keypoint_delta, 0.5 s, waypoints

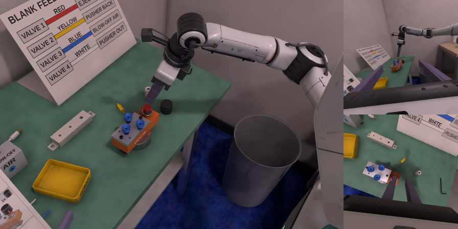R -9 627 638, -31 93 18, 33 -7 94, 31. L -79 558 219, 24 7 97, 97 3 -24, 128. Camera 1602, 5 74 67, 100 -7 0

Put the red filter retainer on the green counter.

R495524476472488517492495507 L500500500
